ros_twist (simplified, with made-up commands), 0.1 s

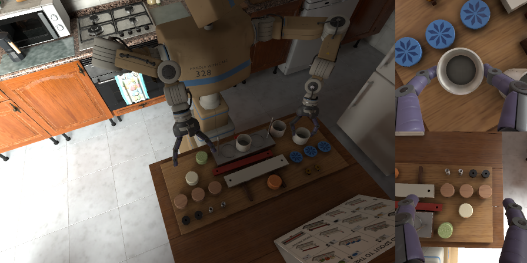R 488 -248 259, 54 0 -84, 0 -100 0, 126, tips 0 -74 146, 0 74 147. L 465 289 61, 41 -22 -88, -47 -88 0, 60, tips 0 38 146, 0 -39 147. Base. Camera 868 -324 963, -55 14 -82, 35 94 -7

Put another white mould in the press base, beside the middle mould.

right_twist: {linear: {x: 0.000, y: 0.000, z: 0.000}, angular: {x: 0.00, y: 0.00, z: 0.00}}
right_gripper: {position: 0.126}
right_thumb: {thumb_x: 0.000, thumb_y: 0.000, thumb_z: 0.000}
right_index: {index_x: 0.000, index_y: 0.000, index_z: 0.000}
left_twist: {linear: {x: 0.002, y: 0.001, z: 0.041}, angular: {x: 0.00, y: 0.01, z: -0.04}}
left_gripper: {position: 0.045}
left_thumb: {thumb_x: 0.000, thumb_y: 0.000, thumb_z: 0.000}
left_index: {index_x: 0.000, index_y: 0.000, index_z: 0.000}
cmd_vel: {linear: {x: 0.000, y: 0.000}, angular: {z: 0.00}}
